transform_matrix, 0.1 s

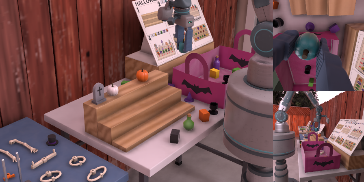R 444 -59 253, -1 -1 -100, 91 -40 0, 37. Base. Camera -425 1415 861, 54 -72 -43, -80 -60 -1
matrix: 0.405 0.914 -0.009 0.444 0.914 -0.405 -0.010 -0.059 -0.013 -0.004 -1.000 0.253; gripper: 0.037
base: 0.000 0.000 0.000

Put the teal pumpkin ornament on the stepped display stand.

matrix: 0.265 0.964 -0.001 0.488 0.964 -0.265 0.004 -0.022 0.004 -0.002 -1.000 0.226; gripper: 0.029
